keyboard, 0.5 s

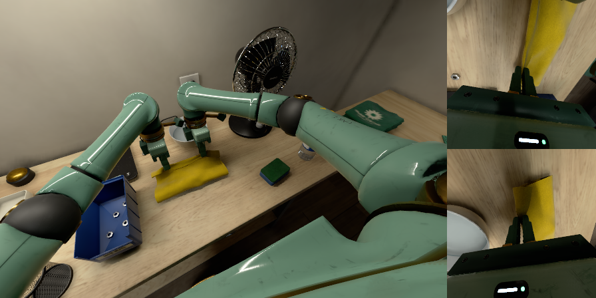R -76 487 394, 8 98 -17, 42 -19 -89, 7. L -194 480 332, 8 98 -16, 42 -18 -89, 4. Base. Head -25 50. Camera 554, 0 77 64, 100 0 0

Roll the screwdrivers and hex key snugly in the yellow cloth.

R> f27 w5 i3 j1 x1 L> d1 f30 s3 i2 j1 x4
